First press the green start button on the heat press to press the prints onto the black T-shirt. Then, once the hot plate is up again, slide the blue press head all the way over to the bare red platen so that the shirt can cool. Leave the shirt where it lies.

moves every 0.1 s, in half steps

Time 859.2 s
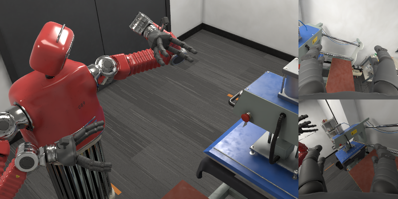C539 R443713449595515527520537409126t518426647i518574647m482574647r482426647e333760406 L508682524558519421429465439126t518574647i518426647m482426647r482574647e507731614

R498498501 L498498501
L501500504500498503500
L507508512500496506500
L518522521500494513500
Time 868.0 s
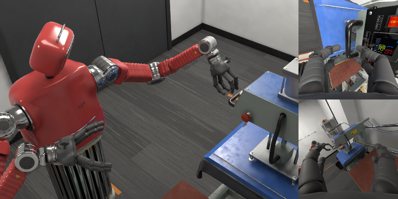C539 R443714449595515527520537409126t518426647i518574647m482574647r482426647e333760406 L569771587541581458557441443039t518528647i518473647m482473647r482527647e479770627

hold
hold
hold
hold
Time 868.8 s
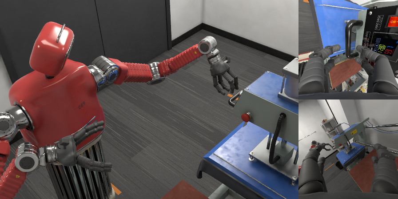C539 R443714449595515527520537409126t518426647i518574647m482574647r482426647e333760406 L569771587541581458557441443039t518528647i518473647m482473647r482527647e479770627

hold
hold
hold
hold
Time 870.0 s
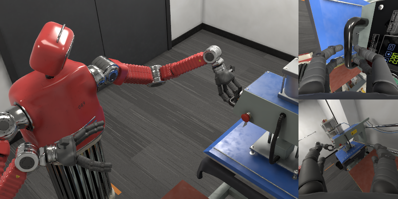C539 R443714449595515527520537409126t518426647i518574647m482574647r482426647e333760407 L575782582541581458557441442023t518519647i518480647m482480647r482520647e480772624

L505510493t500495500i500505500m500505500r500495500
L503504497t500495500i500505500m500505500r500495500
Lt500495500i500505500m500505500r500495500
Lt500495500i500505500m500505500r500495500
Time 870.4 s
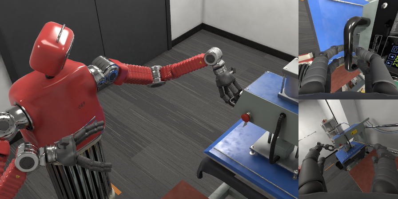C539 R443714449595515527520537409126t518426647i518574647m482574647r482426647e333760407 L575783581541581458557441443011t518513647i518486647m482486647r482514647e481773624

Lt500495500i500505500m500505500r500495500
Lt500495500i500505500m500505500r500495500
Lt500495500i500505500m500505500r500495500
Lt500499500i500505500m500505500r500495500
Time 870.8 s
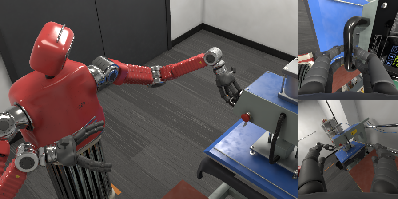C539 R443714449595515527520537409126t518426647i518574647m482574647r482426647e333760407 L575783581541581458557441443000t518508647i518492647m482492647r482508647e481773624

L497496500t500499499i500501499m500501499r500499499
L492496496t500490496i500512494m500512494r500488494
L485496489t500479488i500527483m500527483r500473483
L474496478501500502500t500470480i500539470m500539470r500461470
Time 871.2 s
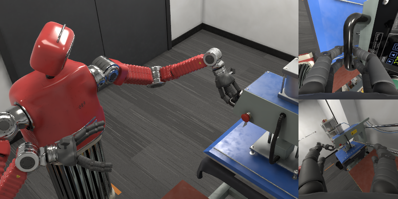C539 R443714449595515527520537409126t518426647i518574647m482574647r482426647e333760407 L575783580542581458557441443000t518506646i518495645m482495645r482505645e480773624

L460494465t500470479i500538470m500538470r500462470
L439492449501502502500
L418492428503504503500e478528492
L397492406
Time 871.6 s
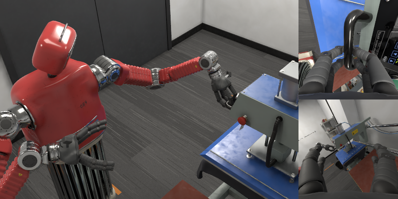C539 R445714450595515527520537409126t518426647i518574647m482574647r482426647e333760407 L567784572541582460559443443000t519506646i518497644m482497644r482505645e478776623

L387492397503506503500
L388492398503504503500
L397492409504504502500
L408492418504502502500e498514486
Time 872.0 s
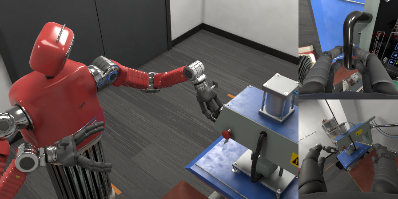C539 R443714448595515527520537409126t518426647i518574647m482574647r482426647e333760407 L547784553539584461559445441000t518506646i518496644m482496644r482505645e475780622

L413494424e503514479
L416492425r500461469
L410492421501502502500e522488492
L405492415e532476494
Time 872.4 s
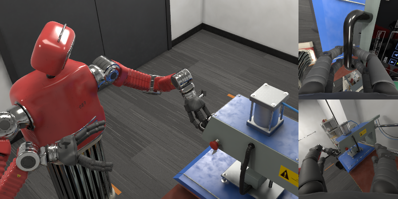C539 R444714449595515527520537409126t518426647i518574647m482574647r482426647e333760407 L535784540539584463560446441000t518506646i518496644m482496644r482505645e477781618

L400492412500504503500e540478485
L397492409e549472477
L398492410501504502500e564462467
L405494418505504506500e568470440
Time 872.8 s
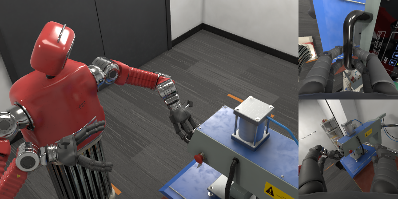C539 R444714449595515527520537409126t518426647i518574647m482574647r482426647e333760407 L516784521537585463560448440000t518506646i518496644m482496644r482505645e487775614

L413494424508502509500e558498407
L415492427509502511500e552502391
L414492426506502508500e551490389
L409494423e545482392
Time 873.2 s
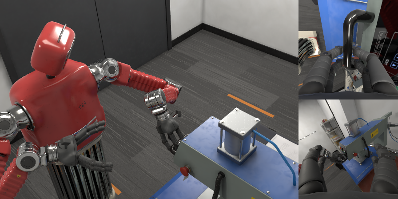C539 R444714449595515527520537409126t518426647i518574647m482574647r482426647e333760406 L501784507533589468564454438000t518505646i518496644m482496644r482505645e498774595

L404494417500504500500e539480388
L401494413495504497500e531478385
L401494413491504492500e524476386
L410494424491504492500e516474392
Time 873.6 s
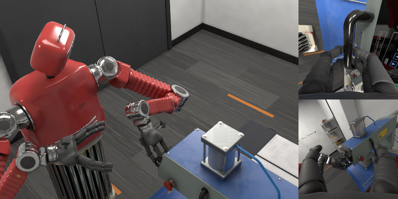C539 R444714449595515527520537409126t518426647i518574647m482574647r482426647e333760407 L485784490536586465562450439000t518506646i518496644m482496644r482505645e505769575

L424494438495504494500e513472403
L441492455497502497500e508472420
L459492469e507472440
L472492482e505474459
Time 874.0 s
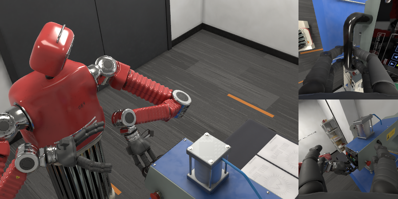C539 R443714448595515527520537409126t518426647i518574647m482574647r482426647e333760407 L475784480537585463560447440000t518506646i518496644m482496644r482505645e506764558

L481494493e505480475
L486494496e502488487
Le501494492
hold
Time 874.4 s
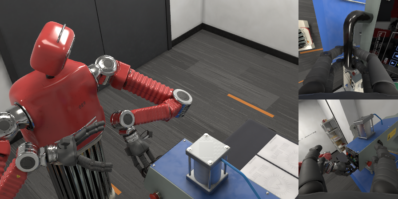C539 R443714449595515527520537409126t518426647i518574647m482574647r482426647e333760407 L474784480537585463560447440000t519506646i518496644m482496644r482505645e507761555

hold
hold
hold
L491492502t500478487i500528481m500528481r500470480
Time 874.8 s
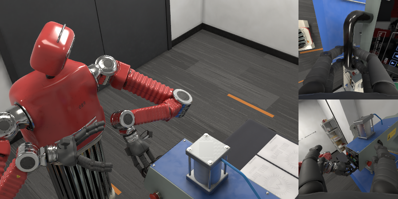C539 R444714449595515527520537409126t518426647i518574647m482574647r482426647e333760407 L474784480537585463560447440000t519506646i518496644m482496644r482505645e507761555

L495492507t500493497i500509496m500509496r500490496e508484504
L496492508t500501500i500499500m500499500r500501500e514476507
L499492511t500505500i500494501m500494501r500505500e513474510
L499486514t500508500i500490501m500491501r500508500e511476507
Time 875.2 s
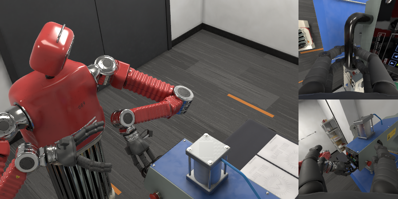C539 R443714449595515527520537409126t518426647i518574647m482574647r482426647e333760407 L474783481537585463560447440002t519511646i518493645m482493645r482509646e509757556

L494476518t500511500i500488501m500488501r500511500e513468500
L478460521505500506500t500514500i500486501m500487501r500514500e514452483
L462446524512500511500t500515499i500487500m500487500r500515499e516432466
L439442520514500514500t500514499i500488501m500487501r500516499e509414440
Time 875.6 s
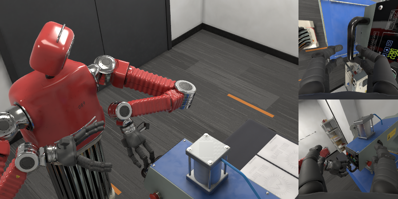C539 R443713449595515527520537409126t518426647i518574647m482574647r482426647e333760407 L469775485533588467562453437035t519528646i518477646m482477646r482526646e512748554

L418448514514500514500t500509500i500488500m500488500r500511500e499404418
L403460503511500509500t500507500i500488500m500488500r500508500e483400399
L403472493t500507501i500488500m500488500r500507501e472402398
L423482492t500509500i500489500m500488500r500509500e470414421
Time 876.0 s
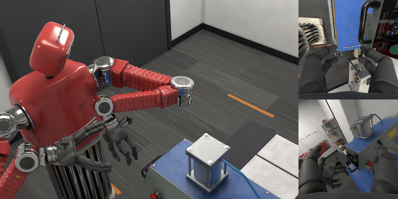C539 R443714449595515527520537409126t518426647i518574647m482574647r482426647e333760407 L451769485529591471564459435060t519539647i518463647m482462647r482538647e510728535

L451490494t500510500i500489500m500489500r500510500e477440451
L476494499t500510500i500489500m500489500r500511500e486468478
Lt500511500i500488500m500489500r500511500
Lt500511500i500488500m500488500r500511500
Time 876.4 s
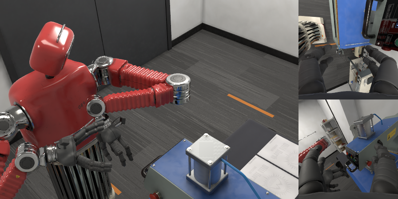C539 R443714449595515527520537409126t518426647i518574647m482574647r482426647e333760407 L446768485528592472565460435088t519552647i518449647m482449647r482551647e507720528

Lt500511500i500488500m500488500r500511500
Lt500511500i500489500m500489500r500512500
Lt500511500i500489500m500489500r500512500
Lt500509501i500489500m500489500r500511500
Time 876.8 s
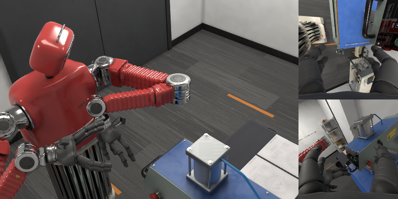C539 R443714449595515527520537409126t518426647i518574647m482574647r482426647e333760407 L446768485528592472565460435117t519567647i518434647m482434647r482567647e507720529

Lt500506501i500490500m500490500r500510500
Lt500505500
Li500498500m500498500r500502500
hold
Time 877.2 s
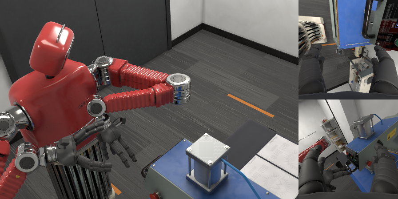C539 R443714449595515527520537409126t518426647i518574647m482574647r482426647e333760407 L446768485528592472565460435126t519574647i518426647m482426647r482574647e507720529

hold
hold
hold
hold
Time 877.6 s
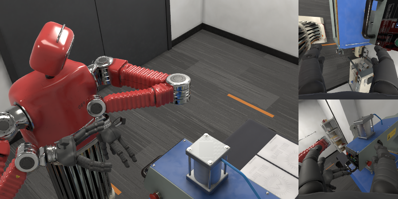C539 R443714449595515527520537409126t518426647i518574647m482574647r482426647e333760407 L446768485528592472565460435126t519574647i518426647m482426647r482574647e507720529

hold
hold
hold
hold
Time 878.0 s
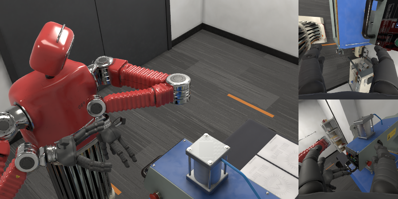C539 R443714449595515527520537409126t518426647i518574647m482574647r482426647e333760407 L446768485528592472565460435126t519574647i518426647m482426647r482574647e507720529

hold
hold
hold
hold
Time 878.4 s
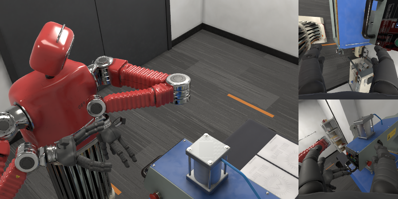C539 R443714449595515527520537409126t518426647i518574647m482574647r482426647e333760407 L446768485528592472565460435126t519574647i518426647m482426647r482574647e507720529

done
